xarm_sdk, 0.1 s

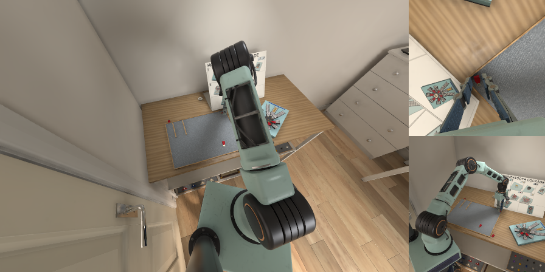R 618 151 45, 0 0 -100, -100 -9 0, 29. Base. Camera -14 150 731, 50 11 -86, 22 -98 0
arm.set_servo_cartesian([618.1, 151.2, 44.5, 179.9, 0.1, -84.7])
arm.set_gripper_position(179)
base.move(0.0, 0.0, 0.0)

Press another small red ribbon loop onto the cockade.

arm.set_servo_cartesian([619.1, 151.4, 35.5, 180.0, 0.1, -84.7])
base.move(-0.1, -0.2, 0.0)
